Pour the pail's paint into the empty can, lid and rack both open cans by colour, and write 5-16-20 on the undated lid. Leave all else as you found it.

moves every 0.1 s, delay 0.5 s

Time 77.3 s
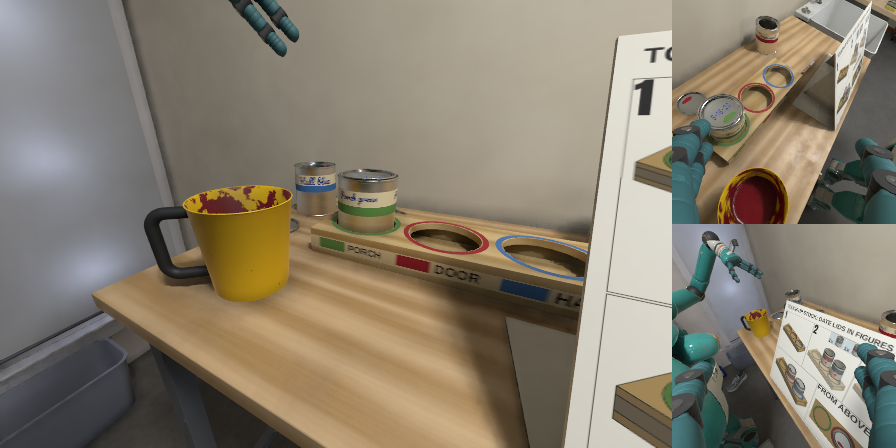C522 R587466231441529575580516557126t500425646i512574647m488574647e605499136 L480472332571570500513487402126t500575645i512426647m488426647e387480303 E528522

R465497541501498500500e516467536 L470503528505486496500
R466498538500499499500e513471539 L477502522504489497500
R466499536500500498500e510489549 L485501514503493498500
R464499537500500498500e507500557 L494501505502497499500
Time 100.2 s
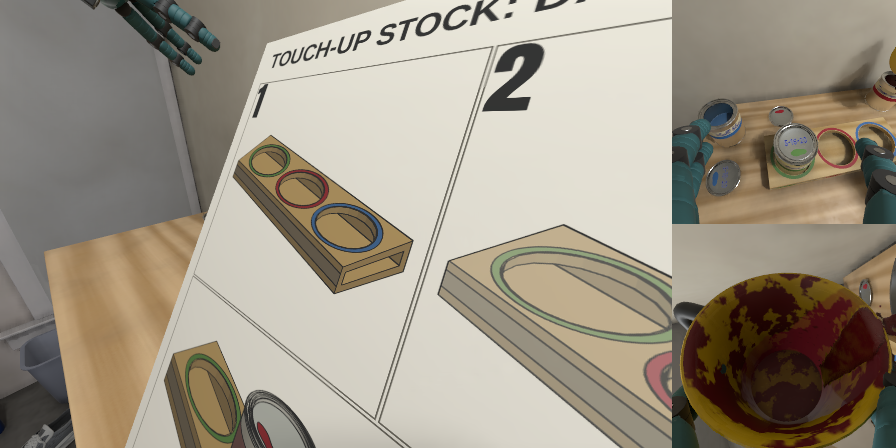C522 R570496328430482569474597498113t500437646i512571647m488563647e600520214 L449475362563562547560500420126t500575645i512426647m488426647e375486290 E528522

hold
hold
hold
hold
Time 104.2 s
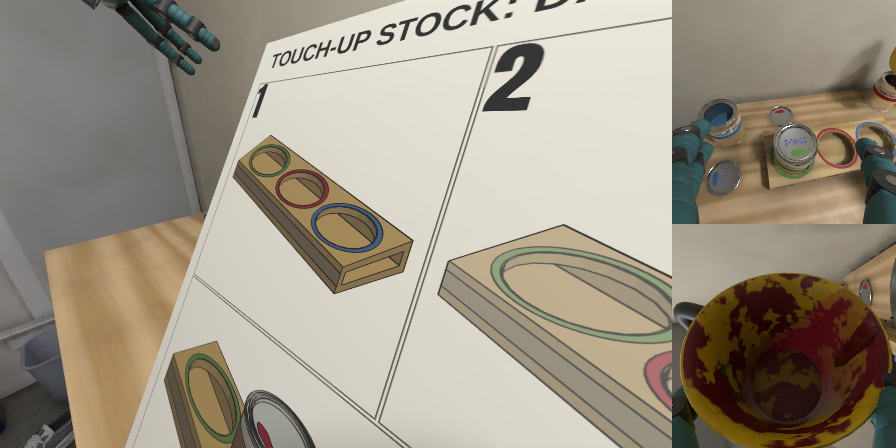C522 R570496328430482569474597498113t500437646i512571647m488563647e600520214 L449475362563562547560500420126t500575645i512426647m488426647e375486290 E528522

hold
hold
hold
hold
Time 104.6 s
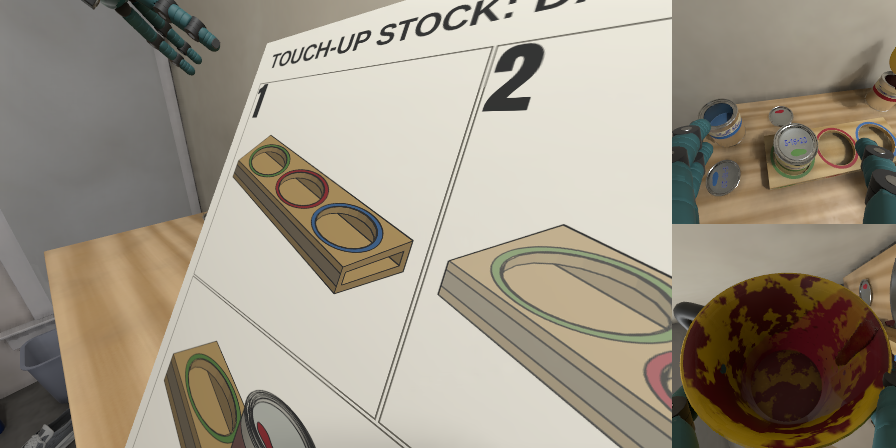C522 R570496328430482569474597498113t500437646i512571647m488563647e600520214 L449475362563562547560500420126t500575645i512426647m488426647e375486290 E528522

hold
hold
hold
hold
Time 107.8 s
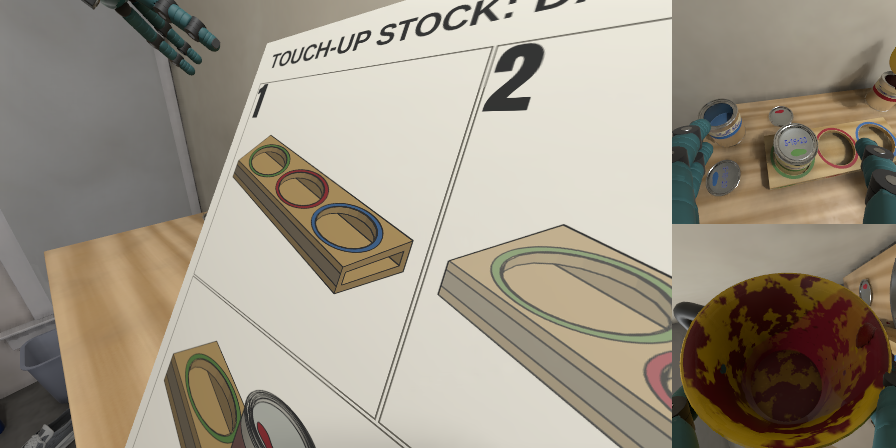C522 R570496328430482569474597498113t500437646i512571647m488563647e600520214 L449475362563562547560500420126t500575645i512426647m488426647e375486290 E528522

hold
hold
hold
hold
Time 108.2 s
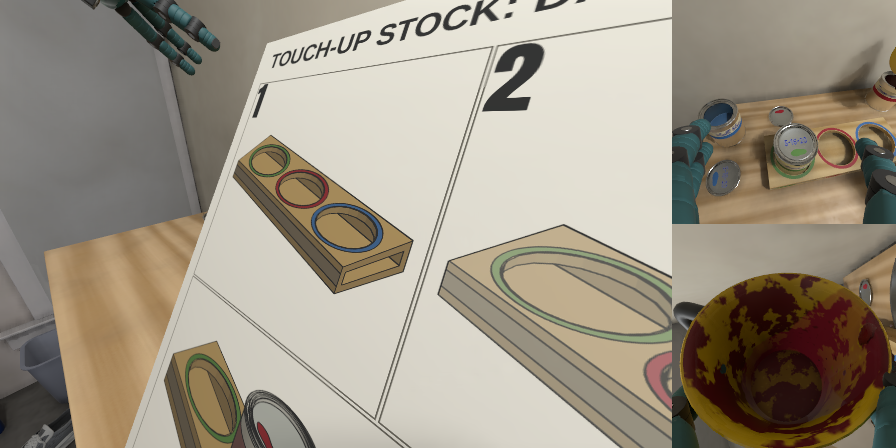C522 R570496328430482569474597498113t500437646i512571647m488563647e600520214 L449475362563562547560500420126t500575645i512426647m488426647e375486290 E528522

hold
hold
hold
hold
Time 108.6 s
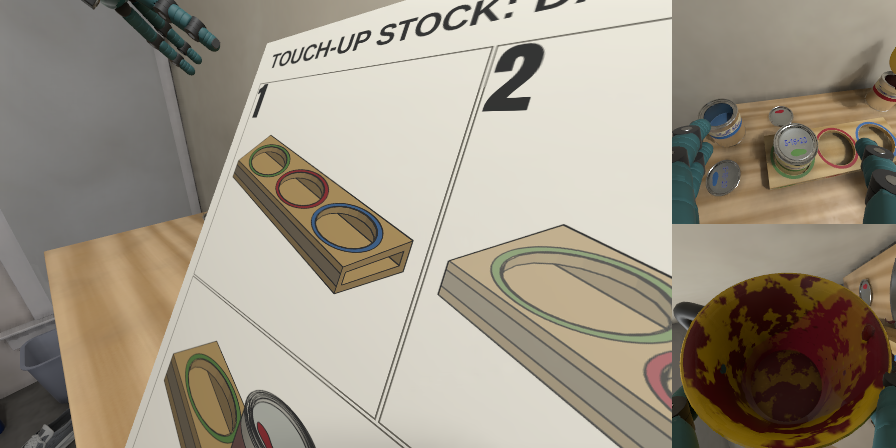C522 R570496328430482569474597498113t500437646i512571647m488563647e600520214 L449475362563562547560500420126t500575645i512426647m488426647e375486290 E528522

hold
hold
hold
hold
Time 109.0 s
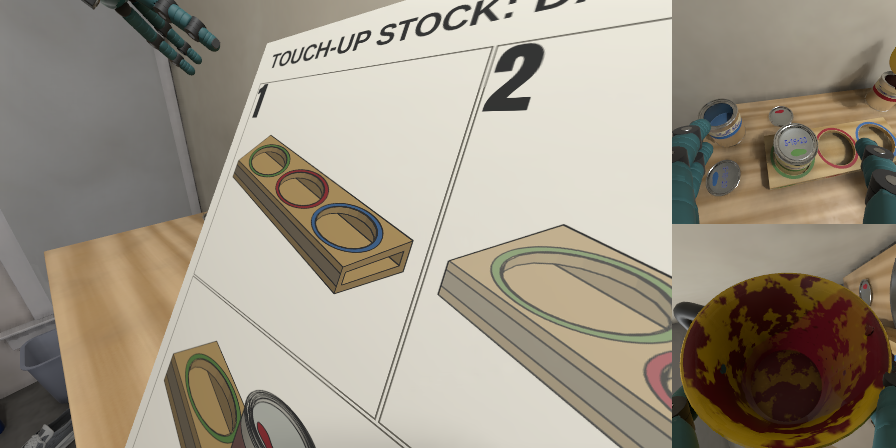C522 R570496328430482569474597498113t500437646i512571647m488563647e600520214 L449475362563562547560500420126t500575645i512426647m488426647e375486290 E528522

hold
hold
hold
hold
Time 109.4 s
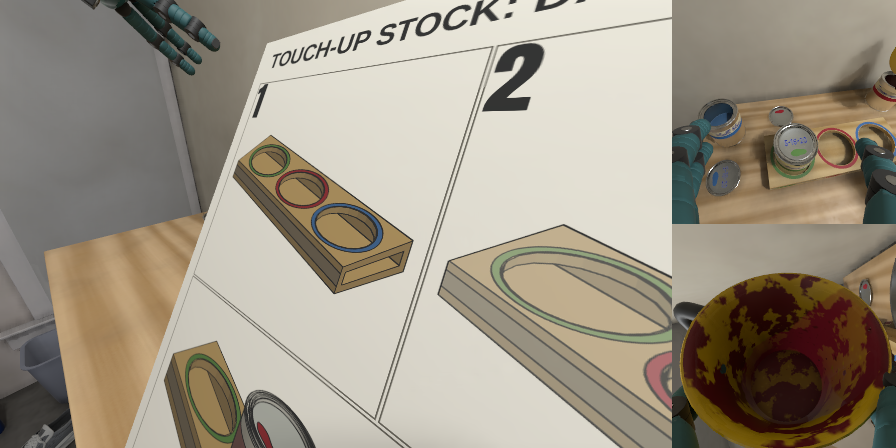C522 R570496328430482569474597498113t500437646i512571647m488563647e600520214 L449475362563562547560500420126t500575645i512426647m488426647e375486290 E528522

hold
hold
hold
hold
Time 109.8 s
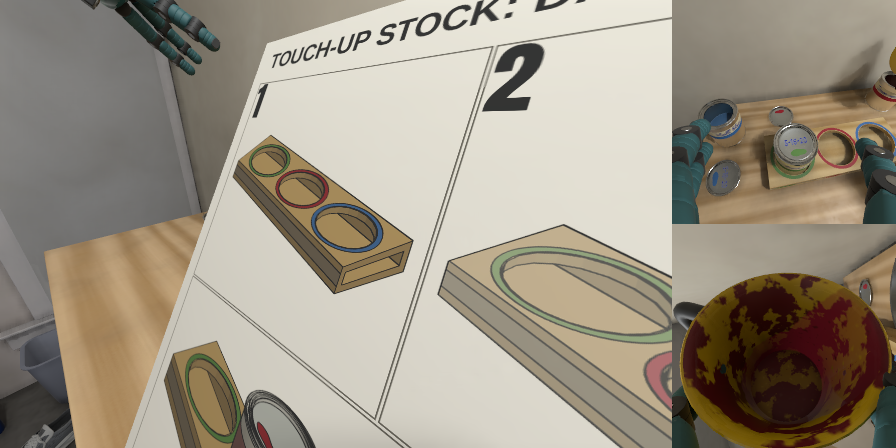C522 R570496328430482569474597498113t500437646i512571647m488563647e600520214 L449475362563562547560500420126t500575645i512426647m488426647e375486290 E528522

hold
hold
hold
Ri500484505
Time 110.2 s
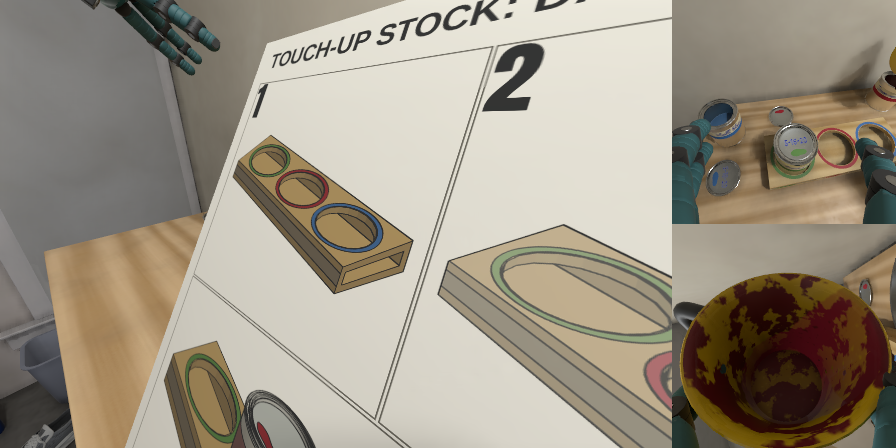C522 R570496328430482569474597498113t500437646i512571647m488563647e600520214 L449475362563562547560500420126t500575645i512426647m488426647e375486290 E528522

hold
hold
hold
hold
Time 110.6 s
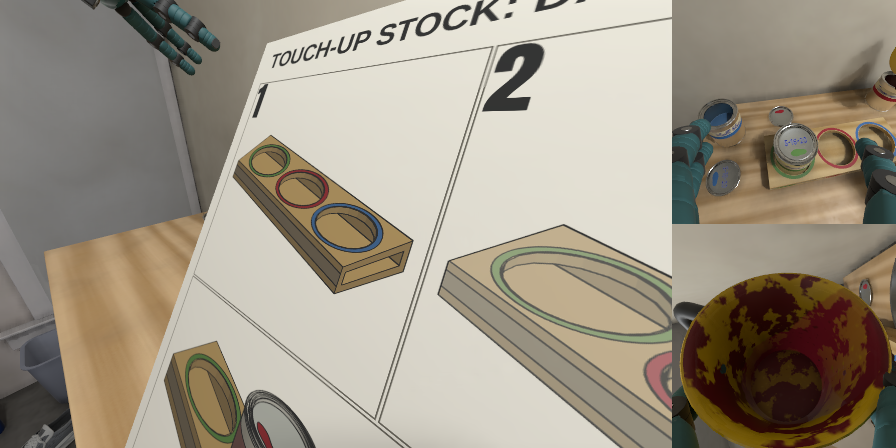C522 R570496328430482569474597498113t500437646i512571647m488563647e600520214 L449475362563562547560500420126t500575645i512426647m488426647e375486290 E528522

hold
hold
hold
hold
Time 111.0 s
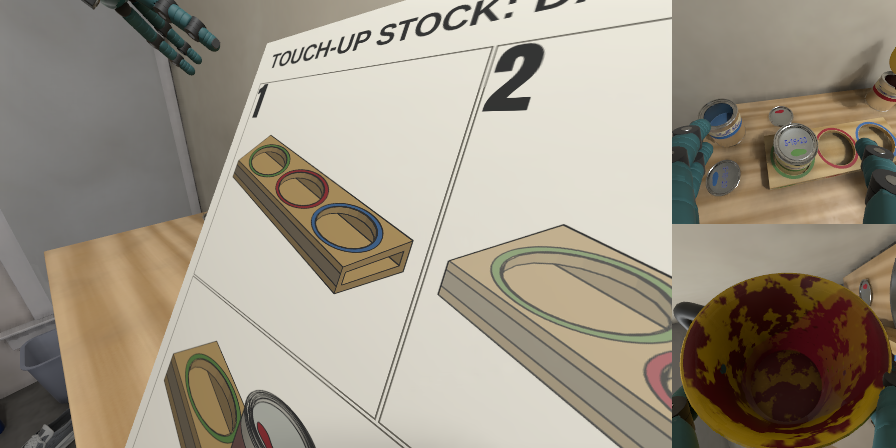C522 R570496328430482569474597498113t500437646i512571647m488563647e600520214 L449475362563562547560500420126t500575645i512426647m488426647e375486290 E528522

hold
hold
hold
R498500500500500496500
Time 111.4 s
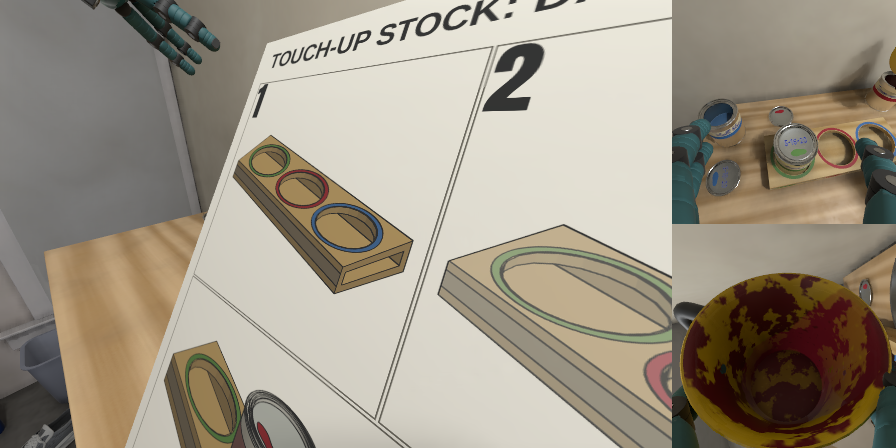C522 R570496328430482569474597498113t500437646i512571647m488563647e600520214 L449475362563562547560500420126t500575645i512426647m488426647e375486290 E528522

R495500499500500490500
R492500499501500486500e512485498
R491500499502500484500e513484498
R490501499502500483500e512484499
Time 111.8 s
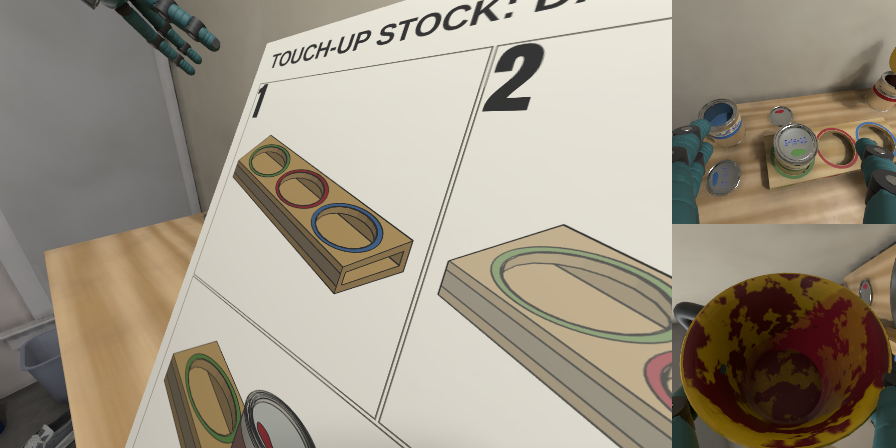C522 R570496328430482569474597498113t500437646i512571647m488563647e600520214 L449475362563562547560500420126t500575645i512426647m488426647e375486290 E528522

R490501499502500483500e512482499
R491500498502500483500e511480500
R491500499501500482500e511479501
R491501499501500482500e510478502
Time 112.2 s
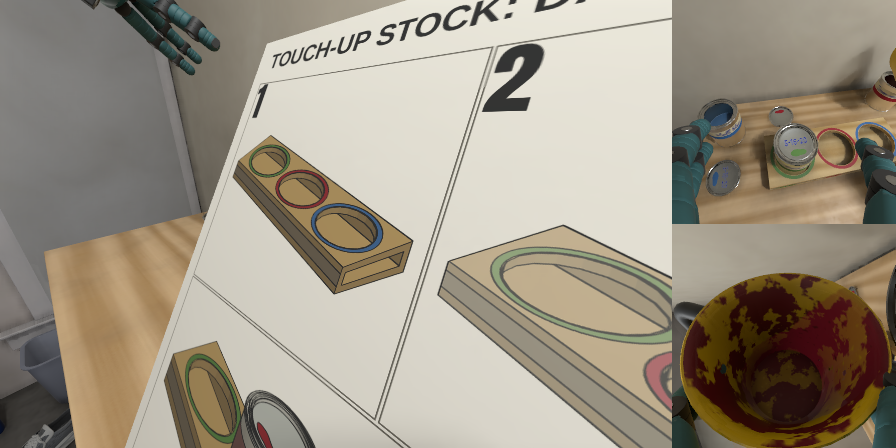C522 R567497328428494569490600499113t500437646i512571647m488563647e603516214 L449475362563562547560500420126t500575645i512426647m488426647e375486290 E528522

R492502499501500482500
R493500499502499482500
R493502499502500483500
R492502499501500483500
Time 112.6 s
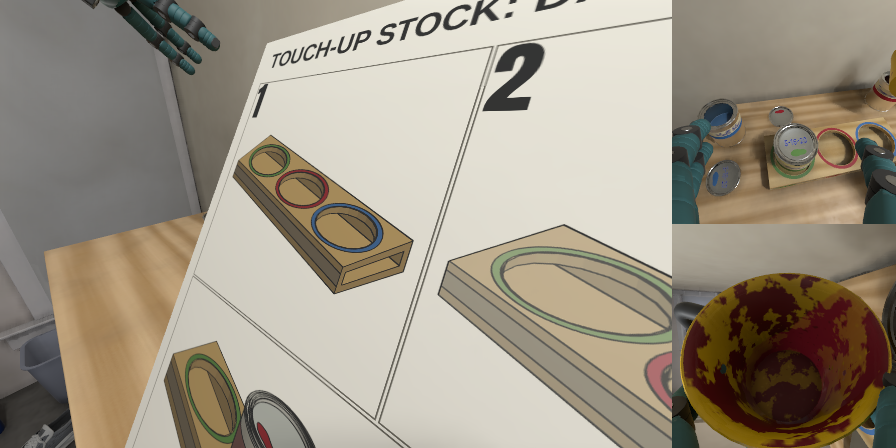C522 R562497327429514569521598502113t500437646i512571647m488563647e610506214 L449475362563562547560500420126t500575645i512426647m488426647e375486290 E528522

R491502498501500482500
R490503498502500482500
R488504498502499482500
R488506499501499482500
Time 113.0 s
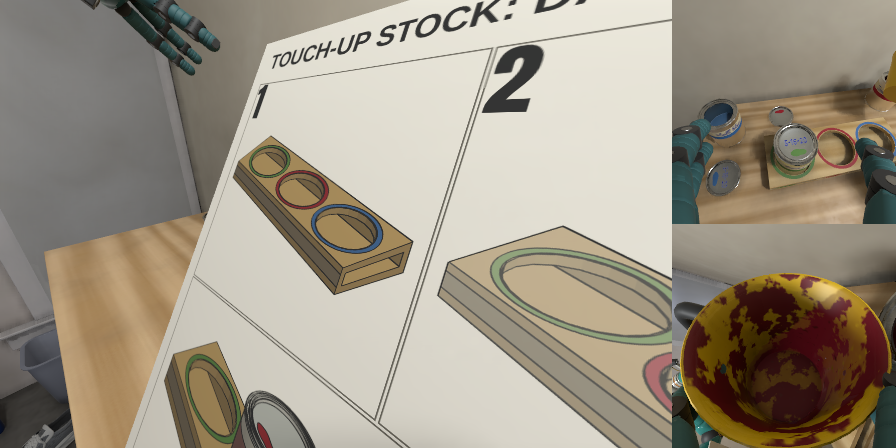C522 R559499327436531570546588504113t500437646i512571647m488563647e613496215 L449475362563562547560500420126t500575645i512426647m488426647e375486290 E528522

R487507499501500483500
R486509498502500483500e497485511
R487510498502500482500t500534499i500485504
R488510499501500482500
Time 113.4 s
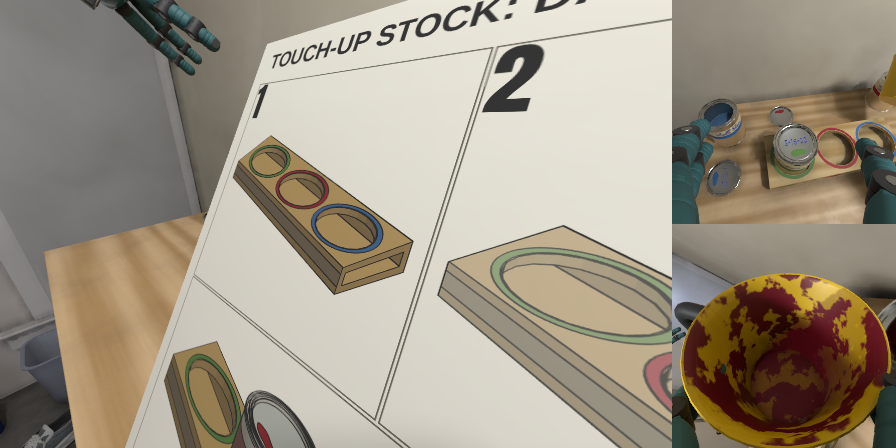C522 R554501326446546571569572505113t500437646i512570647m488563647e615486218 L449475362563562547560500420126t500575645i512426647m488426647e375486290 E528522

R488510499501500482500
R489510499502499482500
R490508499502500483500
R491503499501500485500
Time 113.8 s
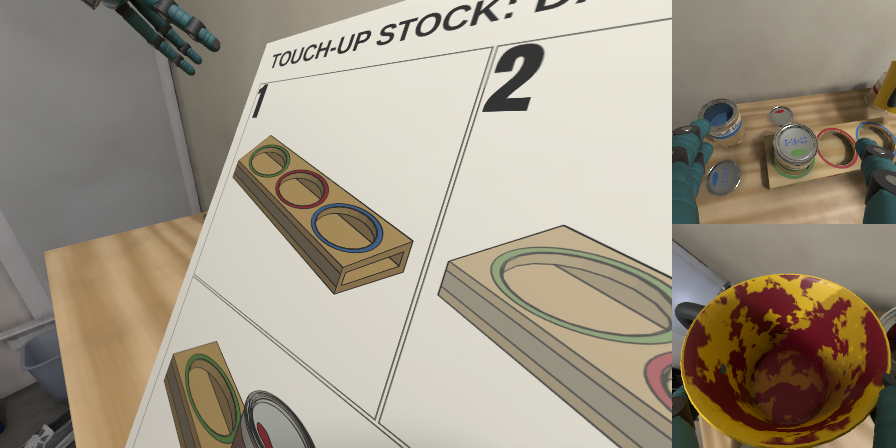C522 R549505326461558572586550506113t500437646i512570647m488563647e613480223 L449475362563562547560500420126t500575645i512426647m488426647e375486290 E528522

R493495499501500486500e491486514
R495482500501500490500e493480511
R497470500501500494500e495477507
R499459500500500497500e497473504
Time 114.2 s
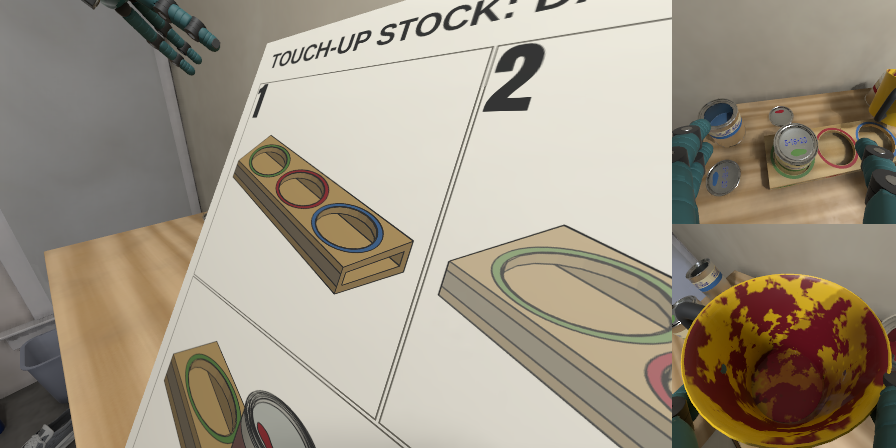C522 R544510326478565573597525507112t500438646i512570647m488563646e609478230 L449475362563562547560500420126t500575645i512426647m488426647e375486290 E528522

R501452500e497471502
R501451501e497471501
R501452501e496472501
R501460501
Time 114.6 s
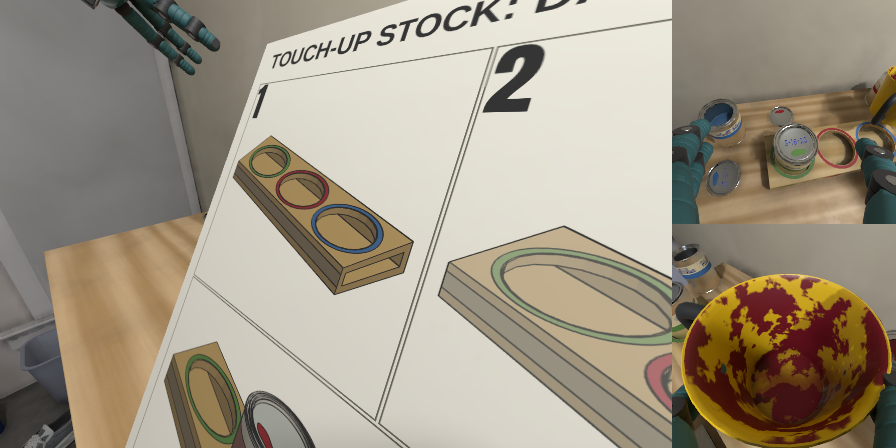C522 R542503326488566574599509507112t500438646i512570647m488563646e606471235 L449475362563562547560500420126t500575645i512426647m488426647e375486290 E528522

R500467501
R500482500
hold
hold
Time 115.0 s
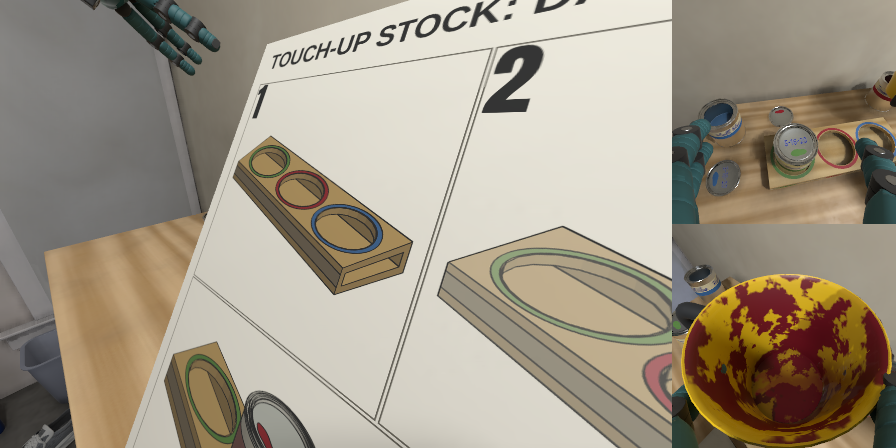C522 R542484326488567574599509508112t500438646i512570647m488563646e605461235 L449475362563562547560500420126t500575645i512426647m488426647e375486290 E528522

R500499500501501500500
hold
hold
Ri500487504
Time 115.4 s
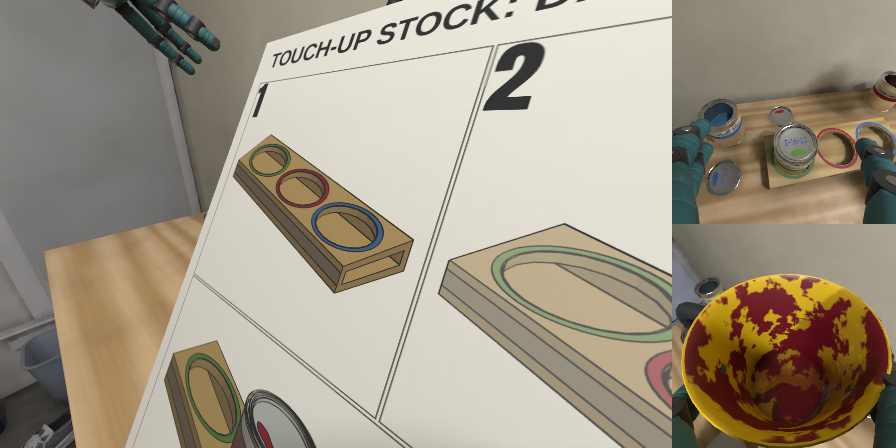C522 R542473326488567573599509508112t500438646i512570647m488563646e604453236 L449475362563562547560500420126t500575645i512426647m488426647e375486290 E528522

hold
B500501499
R500500500 B499503498
B498506496
